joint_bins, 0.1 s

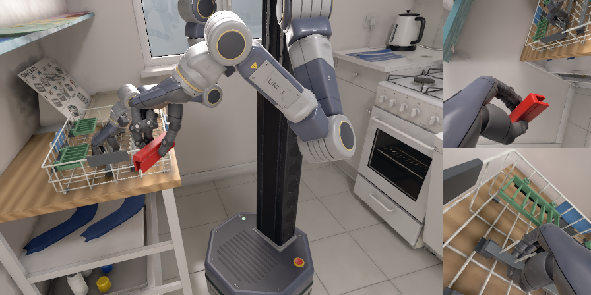R joints 3 2 -2 96 -14 -63 23, 478 -248 844, 1 0 -100, 92 -38 1, 12, tips 15 32 124, 20 59 125, 4 60 124, -12 60 121, -28 58 109. L joints 54 39 -49 115 56 -89 -42, 478 190 1080, 35 8 -93, -48 87 -11, 15, tips 16 -31 124, 24 -60 126, 7 -62 125, -10 -43 56, -22 -41 51. Torso joints 668. Base. Camera 648 627 1328, -52 -69 -50, -78 62 -6

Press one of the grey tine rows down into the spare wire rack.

128 128 128 128 128 128 128 0 127 123 130 128 130 129 128 129 129 128 128 128 128 128 128 128 128 128 128 128 128 128 0 128 128 128 128 128 128 128 128 128 128 128 128 128 128 128 128 128 128 128
